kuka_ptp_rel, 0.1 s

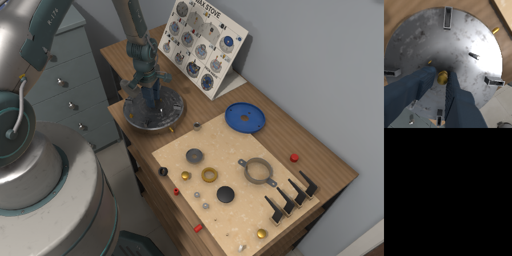R joints -24 62 105 0 13 -91, 490 207 67, 0 0 -100, -90 -43 0, 23. Torso joints 395. Camera 70 -460 893, 43 45 -78, 72 -69 -1

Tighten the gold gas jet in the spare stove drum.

PTP_REL {A1 0.11, A2 0.12, A3 -0.30, A4 0.41, A5 0.27, A6 -5.34}
